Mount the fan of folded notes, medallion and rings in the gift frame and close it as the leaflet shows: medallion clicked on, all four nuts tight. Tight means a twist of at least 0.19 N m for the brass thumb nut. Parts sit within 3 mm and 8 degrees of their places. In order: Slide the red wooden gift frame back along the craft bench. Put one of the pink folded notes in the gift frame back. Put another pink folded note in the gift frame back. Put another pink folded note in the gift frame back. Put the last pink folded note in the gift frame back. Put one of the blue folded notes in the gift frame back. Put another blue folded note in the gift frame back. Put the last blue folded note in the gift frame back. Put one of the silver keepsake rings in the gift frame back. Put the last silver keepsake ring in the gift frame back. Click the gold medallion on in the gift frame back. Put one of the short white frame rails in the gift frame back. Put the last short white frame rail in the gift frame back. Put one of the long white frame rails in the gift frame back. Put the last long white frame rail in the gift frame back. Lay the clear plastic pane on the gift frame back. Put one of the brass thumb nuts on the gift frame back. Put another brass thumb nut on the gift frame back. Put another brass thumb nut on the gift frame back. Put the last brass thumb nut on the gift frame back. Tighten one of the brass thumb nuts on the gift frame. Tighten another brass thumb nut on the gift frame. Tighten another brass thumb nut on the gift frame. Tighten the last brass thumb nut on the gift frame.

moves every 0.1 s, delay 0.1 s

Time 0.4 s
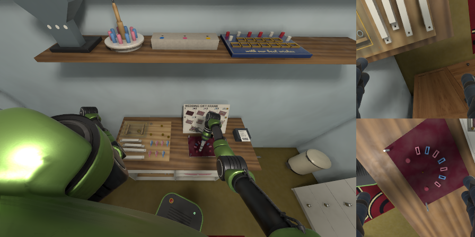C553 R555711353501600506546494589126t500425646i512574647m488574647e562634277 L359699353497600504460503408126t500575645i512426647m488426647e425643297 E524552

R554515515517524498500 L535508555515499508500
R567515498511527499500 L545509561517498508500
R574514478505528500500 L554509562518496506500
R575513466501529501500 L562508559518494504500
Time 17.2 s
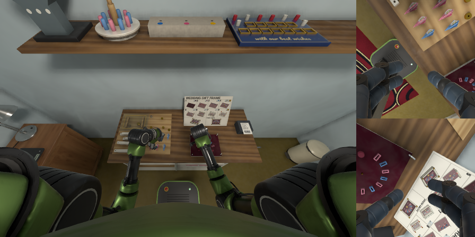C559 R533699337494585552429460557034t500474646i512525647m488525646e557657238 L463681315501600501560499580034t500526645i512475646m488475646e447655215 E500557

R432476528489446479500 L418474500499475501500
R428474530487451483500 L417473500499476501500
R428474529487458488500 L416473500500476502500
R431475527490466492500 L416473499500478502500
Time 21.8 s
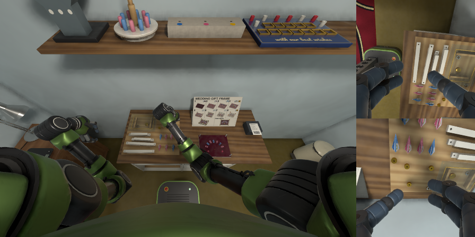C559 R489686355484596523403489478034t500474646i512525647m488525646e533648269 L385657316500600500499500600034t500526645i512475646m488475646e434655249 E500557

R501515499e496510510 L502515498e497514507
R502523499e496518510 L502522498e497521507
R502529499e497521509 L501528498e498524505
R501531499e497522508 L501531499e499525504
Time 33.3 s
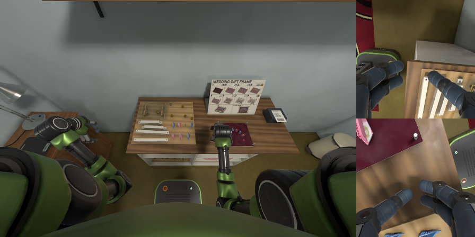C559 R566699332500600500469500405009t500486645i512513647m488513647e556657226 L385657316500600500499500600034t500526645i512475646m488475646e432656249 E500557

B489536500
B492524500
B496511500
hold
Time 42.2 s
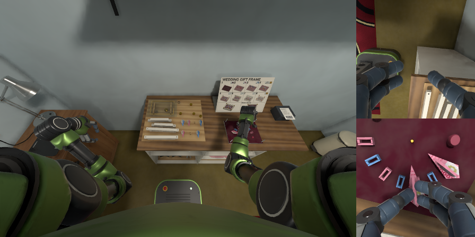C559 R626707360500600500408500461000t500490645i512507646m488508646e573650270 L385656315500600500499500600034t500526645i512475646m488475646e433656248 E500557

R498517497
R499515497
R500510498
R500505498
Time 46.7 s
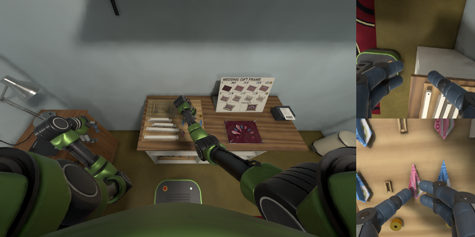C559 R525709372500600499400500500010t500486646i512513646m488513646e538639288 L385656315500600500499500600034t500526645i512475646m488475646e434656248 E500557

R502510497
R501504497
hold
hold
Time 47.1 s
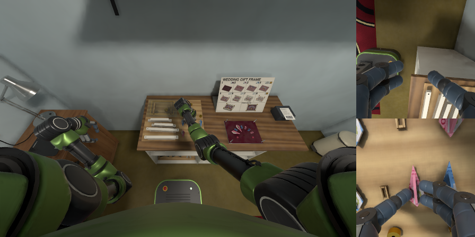C559 R525713371500600500400500500010t500486646i512513646m488513646e538639289 L385656315500600500499500600034t500526645i512475646m488475646e434656248 E500557

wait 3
R503500498
hold
hold
R502499498
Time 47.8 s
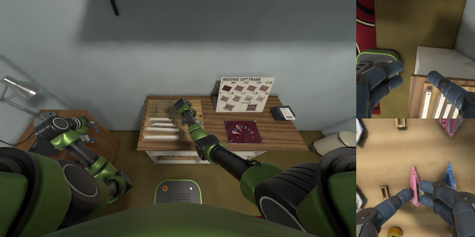C559 R525713372500600500400500500010t500486646i512513646m488513646e538639289 L385656315500600500499500600034t500526645i512475646m488475646e434656248 E500557

hold
hold
hold
Rt500505500i500496500m500495500
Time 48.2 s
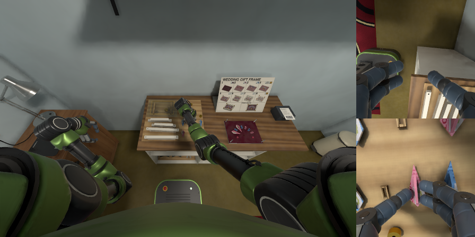C559 R525713372500600500400500500010t500486646i512513646m488513646e538639289 L385656315500600500499500600034t500526645i512475646m488475646e434656248 E500557

hold
Rt500505500i500496500m500495500
Rt500500499i500496500m500495500
Rt500499500i500495500m500499500
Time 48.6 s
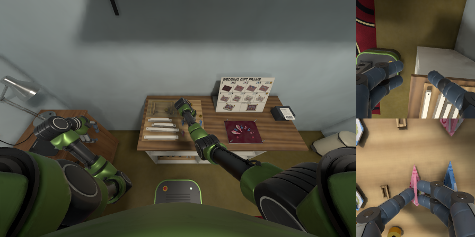C559 R525713372499600500400499500002t500490646i512510647m488509647e538639289 L385656315500600500499500600034t500526645i512475646m488475646e434656248 E500557

Rt500504498i500499499m500498498
R502494498t500508497i500498498m500496498
R502482498t500511496i500496498m500494498
R508473498500501500500t500509497i500495498m500493498
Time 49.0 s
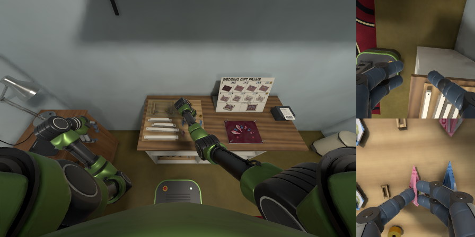C559 R525711372500600500400500500000t500492645i512509646m488509647e538639288 L385656315500600500499500600034t500526645i512475646m488475646e434656248 E500557

R520473496t500507497i500494497m500493497
R540480494500503500500i500493497
R561489492500505500500
R577497490500507500500
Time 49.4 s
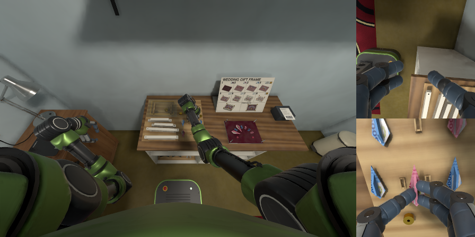C559 R537703371499600500400499503000t500492645i512509646m488508647e544643284 L385656315500600500499500600034t500526645i512475646m488475646e434656248 E500557

R585500489500509500500
R588501488500510500500
R588500488500511499500
R587500488500511499500
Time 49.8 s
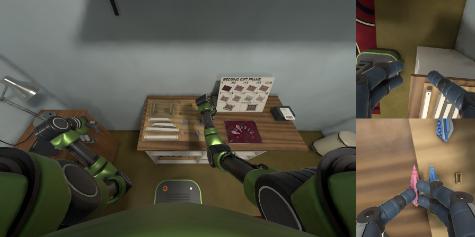C559 R566703367499600500401499515000t500492645i512509646m488508647e555647280 L385656315500600500499500600034t500526645i512475646m488475646e434656248 E500557

R587500489500511499500
R587500488500511499500
R588500489500511499500
R587500488500511499500
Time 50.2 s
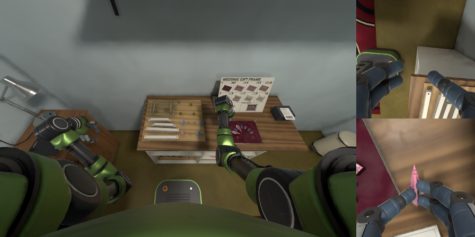C559 R597703364499600500404499528000t500492645i512509646m488508647e566646280 L385656315500600500499500600034t500526645i512475646m488475646e434656248 E500557

R587500489500510499500
R585500488500509499500
R582500489500507499500
R569502489501505500500
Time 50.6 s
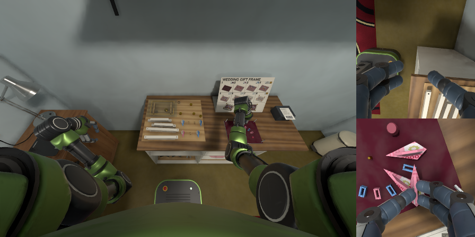C559 R626704361499600500408500538000t500492645i512509646m488508647e578642284 L385656315500600500499500600034t500526645i512475646m488475646e433656248 E500557

R549506492
R529508494
R513505496500500499500
hold
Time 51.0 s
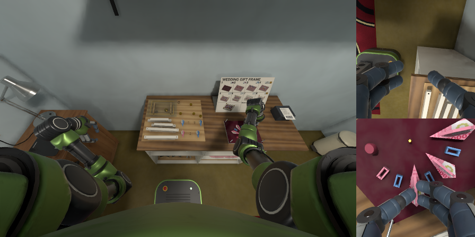C559 R640706359499600500409499540000t500492645i512509646m488508647e584638287 L385656315500600500499500600034t500526645i512475646m488475646e433656248 E500557

hold
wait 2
R499500498
hold
R498500498
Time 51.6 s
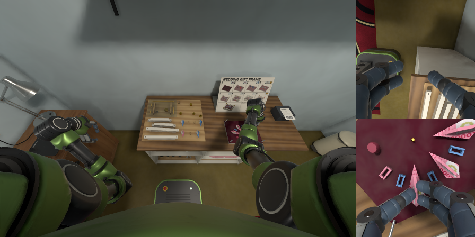C559 R640706359499600500408499540000t500492645i512509646m488508647e584638287 L385656315500600500499500600034t500526645i512475646m488475646e433656248 E500557

hold
hold
hold
R498506497500498499500
R497513496500497499500
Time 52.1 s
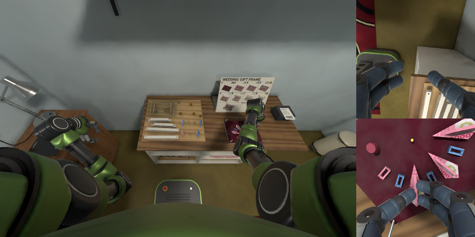C559 R640706359500600500408500540000t500492645i512509646m488508647e584638286 L385656315500600500499500600034t500526645i512475646m488475646e433656248 E500557

R497516496500497499500
R498514497
R498509497
hold
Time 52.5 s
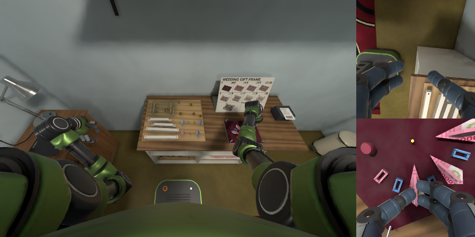C559 R639711359500600500407500537000t500492645i512509646m488508647e584639286 L385656315500600500499500600034t500526645i512475646m488475646e433656248 E500557

hold
hold
Rt500505499i500495498m500494498
Rt500502499i500498499m500498499
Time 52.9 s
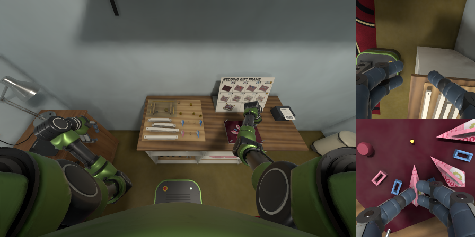C559 R639712359501600500407501537000t500492645i512509646m488508647e583639286 L385656315500600500499500600034t500526645i512475646m488475646e433656248 E500557

Rt500499500i500501500m500501500
Rt500498500i500502500m500502500
Rt500497500i500503500m500503500
Ri500503500
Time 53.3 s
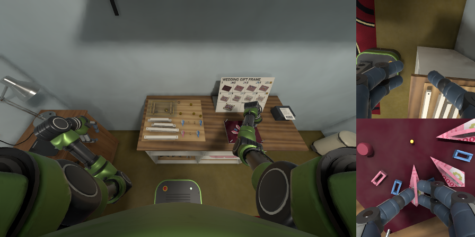C559 R639712359501600500407501537004t500489645i512511646m488510647e583639286 L385656315500600500499500600034t500526645i512475646m488475646e433656248 E500557

Rt500498500i500501500m500503500
Rt500498500
hold
R500499498
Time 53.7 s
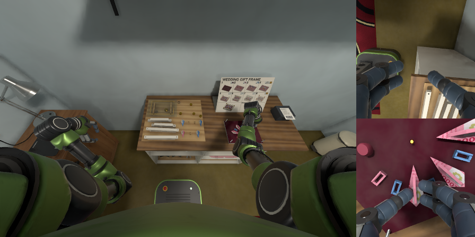C559 R639712359501600500407501537009t500487645i512512646m488513647e584639286 L385656315500600500499500600034t500526645i512475646m488475646e433656248 E500557

R500497498t500499500i500501500
R500488498
R497479498
R484477497500505500500
R467481495501512500500
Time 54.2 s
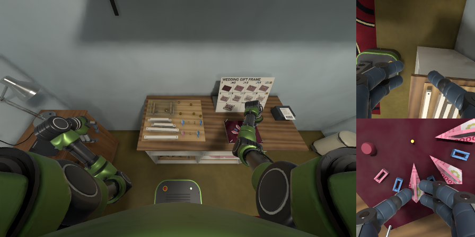C559 R639707359501600500407501538010t500486645i512513646m488513647e582640285 L385656315500600500499500600034t500526645i512475646m488475646e433656248 E500557

R445489494503523500500
R428495492506533500500
R418500490515540501500
R416501488524543502500
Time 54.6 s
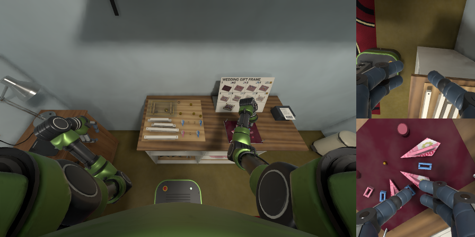C559 R619703358502600505422498563010t500486645i512513646m488513647e573646279 L385656315500600500499500600034t500526645i512475646m488475646e433656248 E500557

R420502487531546505500
R426501487533549510500
R434501488529552517500
R439502490523554523500
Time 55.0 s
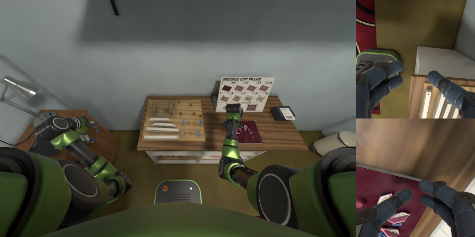C559 R592703355508592538467466588010t500486645i512513646m488513647e563655259 L385656315500600500499500600034t500526645i512475646m488475646e434656249 E500557

R443502492514555528500
R444502493506555530500
R442501494495555531500
R439500495486554530500
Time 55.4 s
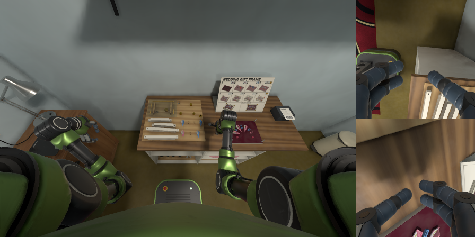C559 R572703353510587547538453579010t500486645i512513646m488513647e560656252 L385656316500600500499500600034t500526645i512475646m488475646e434656249 E500557

R431500495477551527500
R424499495471548522500
R418500493473545516500
R415499492478542510500
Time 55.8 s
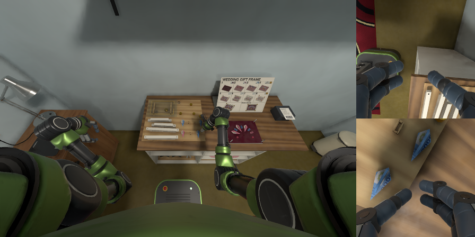C559 R548704351504598517588488547010t500486645i512513646m488513647e558654261 L385656316500600500499500600034t500526645i512475646m488475646e434656249 E500557

R416500491486538506500
R422500491493532504500
R439505493498521503500
R459509495500511502500
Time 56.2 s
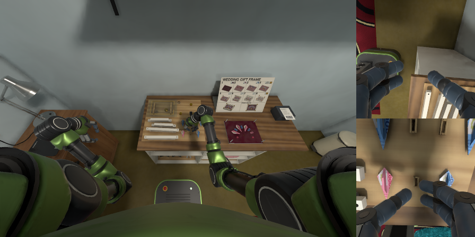C559 R520703348502600500600498507010t500486645i512513646m488513647e553654260 L385656315500600500499500600034t500526645i512475646m488475646e434656248 E500557

R479509497
hold
hold
hold
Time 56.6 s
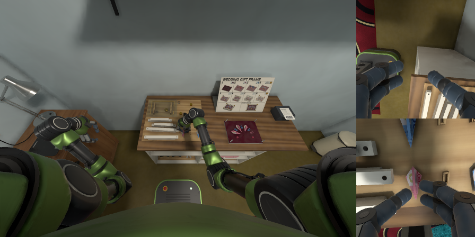C559 R513706347501600500600499501010t500486645i512513646m488513647e552654260 L385656315500600500499500600034t500526645i512475646m488475646e434656248 E500557

hold
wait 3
R502501498
hold
hold
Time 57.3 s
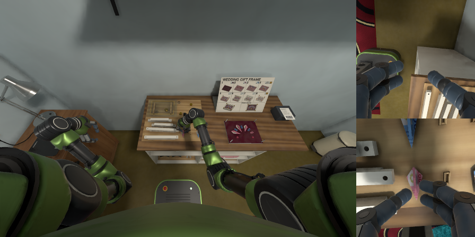C559 R513706347500600500600500501010t500486645i512513646m488513647e552654260 L385656315500600500499500600034t500526645i512475646m488475646e434656248 E500557

hold
R500509500500501500500
R499518501
R499522500
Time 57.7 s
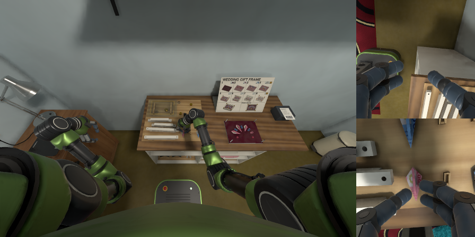C559 R513708347500600500600500500010t500486645i512513646m488513647e552654260 L385656315500600500499500600034t500526645i512475646m488475646e434656249 E500557

R499519499
R500511498
hold
R501502499501500500500
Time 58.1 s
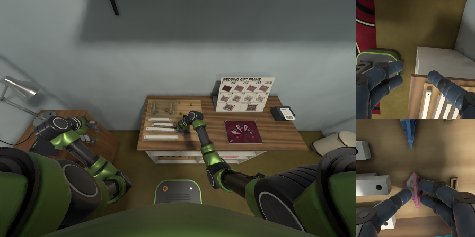C559 R512713347500600500600500500010t500486645i512513646m488513647e552654260 L385656315500600500499500600034t500526645i512475646m488475646e434656248 E500557

R501501499
hold
Rt500504500i500496500m500495500
hold
Rt500504500i500496500m500494500
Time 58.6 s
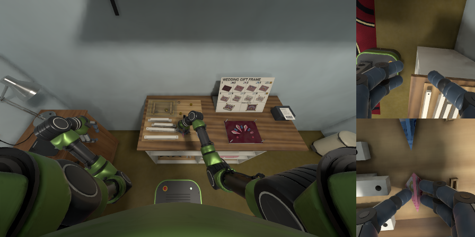C559 R512713347500600500600500500006t500488645i512512646m488511647e552654260 L385656315500600500499500600034t500526645i512475646m488475646e434656249 E500557

Rt500504500i500495500m500494499
Rt500500501
Rt500501499i500499499m500498499
R501499498t500505497i500498498m500496498
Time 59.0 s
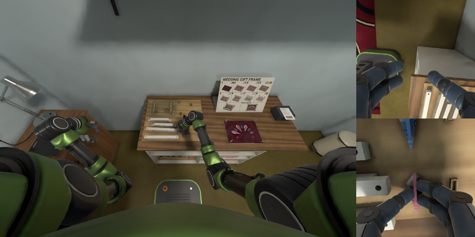C559 R512713348500600500600500500001t500489646i512508647m488507647e552654260 L385656315500600500499500600034t500526645i512475646m488475646e434656249 E500557

R501489498t500509496i500496498m500494498
R502478498t500509496i500495498m500493497
R511472499500502500500
R524475499500505500500i500494498
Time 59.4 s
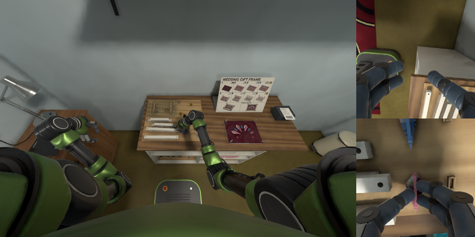C559 R513709347500600500600500500000t500491645i512509646m488507647e552654259 L385656315500600500499500600034t500526645i512475646m488475646e434656248 E500557

R546484499500509500500t500507497
R564493499500513500500
R577498499500517500500
R582500499500520500500
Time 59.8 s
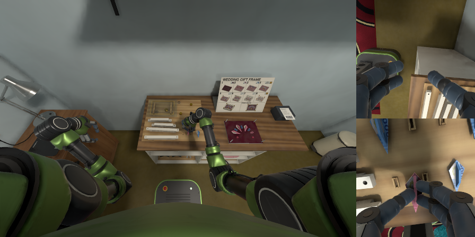C559 R529703348500600500599500488000t500491645i512509646m488507647e557655255 L385656315500600500499500600034t500526645i512475646m488475646e434656249 E500557

R584501499500523500500
R584501498500524499500
R584501498500526499500
R584501499500527499500
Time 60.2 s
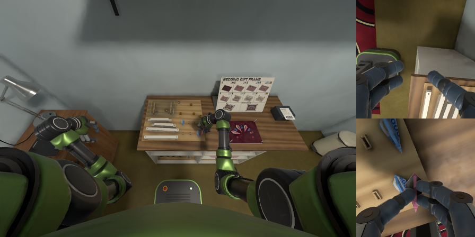C559 R557703348499600500592501462000t500491645i512509646m488507647e561656252 L385656315500600500499500600034t500526645i512475646m488475646e434656249 E500557

R584501499500528499500
R584501499500528499500
R584500499500528499500
R585500499500527499500
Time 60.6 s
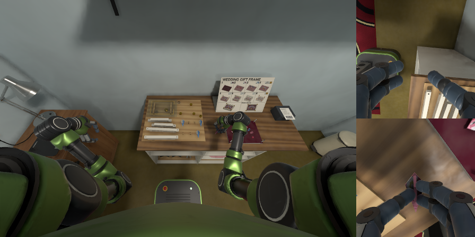C559 R586703348499600500575501434000t500491645i512509646m488507647e566655254 L385656316500600500499500600034t500526645i512475646m488475646e434656249 E500557

R585500499500526499500
R584500499500525499500
R584500500500523499500
R584500500500520499500
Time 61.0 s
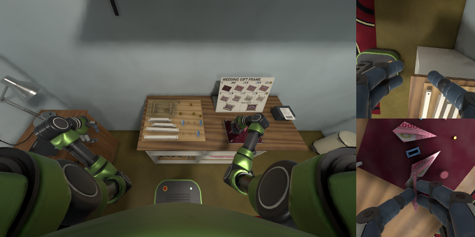C559 R615703348499600500551500414000t500491645i512509646m488507647e576653260 L385656316500600500499500600034t500526645i512475646m488475646e433656249 E500557

R581500499500517499500
R573501499500513499500
R555505499500508499500
R537508499
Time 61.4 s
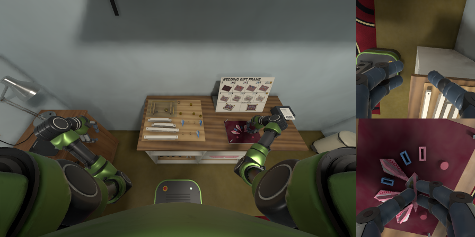C559 R642703348499600500533500406000t500491645i512509646m488507647e589647267 L385656315500600500499500600034t500526645i512475646m488475646e433655249 E500557

R518507498
hold
hold
hold
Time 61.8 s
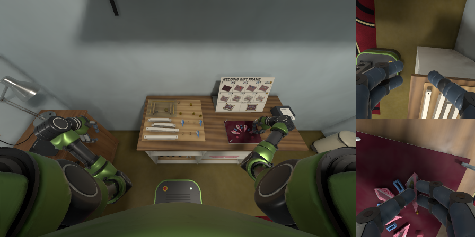C559 R649706348500600500532500405000t500491645i512509646m488507647e592645269 L385656315500600500499500600034t500526645i512475646m488475646e433656248 E500557

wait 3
R499500499
hold
hold
R499507499500497500500
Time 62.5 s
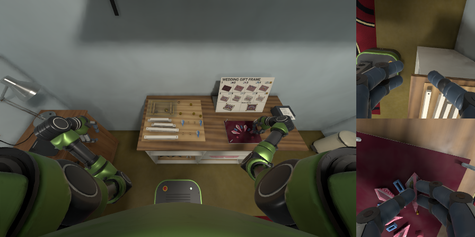C559 R649706348500600500532500405000t500491645i512509646m488507647e592645269 L385656315500600500499500600034t500526645i512475646m488475646e433656248 E500557

R499514500501494500500
R499518499
R499516499i500493497
R499511498500499500500
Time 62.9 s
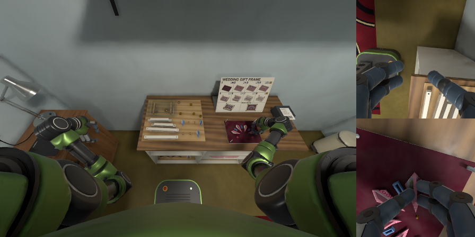C559 R649710349500600500536500407000t500491645i512509646m488507647e593644269 L385656315500600500499500600034t500526645i512475646m488475646e433656248 E500557

hold
hold
hold
Rt500505498i500495498m500495498
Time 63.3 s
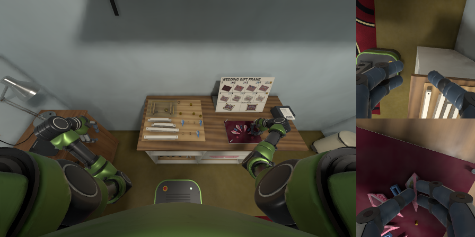C559 R649712349500600500537500407000t500491645i512508646m488507647e593644270 L385656315500600500499500600034t500526645i512475646m488475646e433656249 E500557

Rt500502499i500498499m500498499
Rt500499500i500501500m500501500
Rt500498500i500502500m500502500
Rt500497500i500503500m500503500
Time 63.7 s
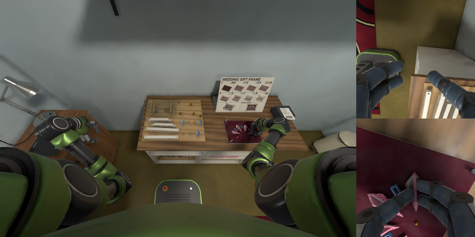C559 R649712349500600500537500407002t500490645i512510646m488508647e593644270 L385656315500600500499500600034t500526645i512475646m488475646e433656249 E500557

Ri500503500m500503500
Rt500498500i500502500
Rt500498500m500503500
Rt500499500m500504500
